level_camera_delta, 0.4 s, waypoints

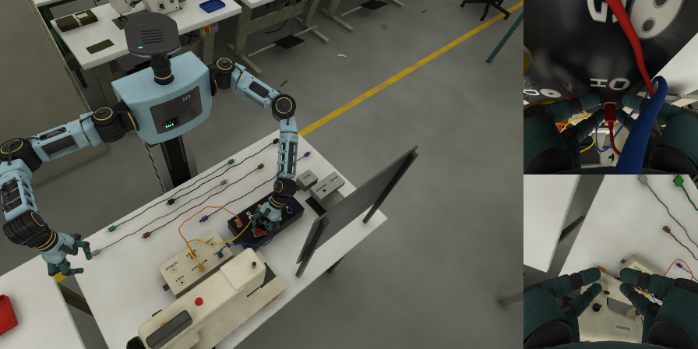R -502 1009 332, 25 97 -8, 30 0 95, 20, tips 19 -19 109, 19 18 108, -19 21 131, -19 -21 131. L 63 1227 547, -39 80 -46, 73 -3 -68, 24, tips 19 20 109, 19 -20 109, -19 -13 129, -19 13 129. Base. Camera 1306, 5 83 56, 100 -6 0

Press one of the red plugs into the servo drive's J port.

R501500499500500500501t500500500i500500501m500500500r500500500 L500495500500500500499t500500500i500500500m500515494r500485493 B500500500
